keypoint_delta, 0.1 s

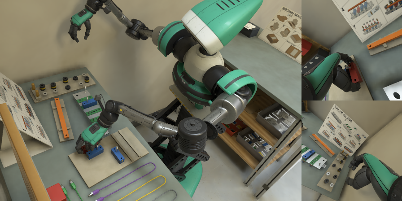R -230 678 1099, 0 100 -1, -81 -1 -59, 30, tips 15 24 124, 24 69 125, 6 69 125, -10 40 66, -21 39 59. L -112 915 649, 0 100 0, 78 0 63, 68, tips 15 -4 124, 24 -88 125, 6 -88 125, -10 -40 66, -21 -39 59. Base. Camera 1801, 11 68 72, 99 -16 0

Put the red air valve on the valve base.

R500500500504500503496500498t500500500i500500499m500500500r500500500l500500500 L500500500488500491512500510t500490500i500502500m500502499r500500498l500500499 B500500500
